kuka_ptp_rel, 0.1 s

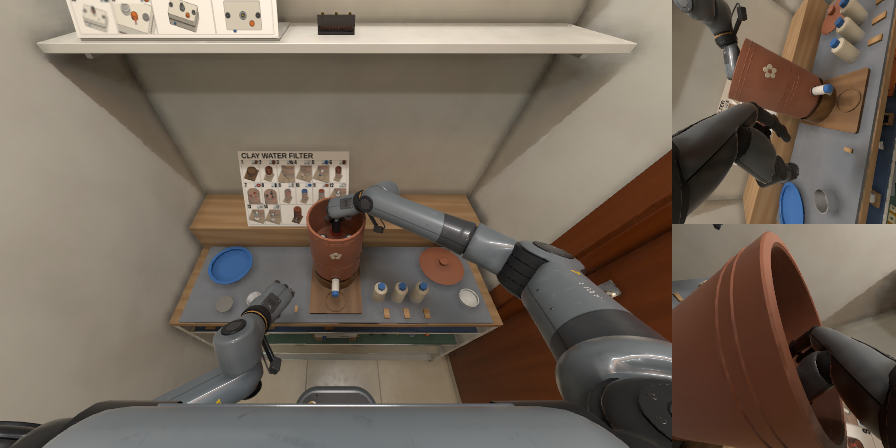R joints 49 37 -60 84 81 -36 -60, 642 1 289, 42 14 -90, -6 99 13, 13, tips 16 26 124, 25 65 125, 6 46 64, -14 43 57. L joints -17 54 -52 131 -34 -52 40, 365 164 253, 34 30 -89, -81 58 -11, 20, tips 17 -21 124, 26 -72 125, 6 -44 74, -13 -40 66. Torso joints 924. Base. Head 0 50. Camera 127 0 874, 64 0 -77, 0 -100 0

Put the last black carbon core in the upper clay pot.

R: PTP_REL {A1 -0.03, A2 -0.08, A3 -0.02, A4 -0.12, A5 0.02, A6 0.04, A7 -0.10}
R: GRIP(0.0)
L: GRIP(20.3)
